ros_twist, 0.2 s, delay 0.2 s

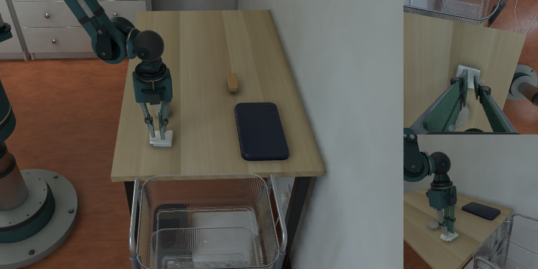R 690 338 50, 1 0 -100, -60 -80 -1, 17. Camera 1450 -285 940, -49 54 -68, 74 68 1

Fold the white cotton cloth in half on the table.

twist: {linear: {x: 0.001, y: -0.001, z: -0.033}, angular: {x: 0.00, y: 0.00, z: 0.00}}
gripper: {position: 0.017}
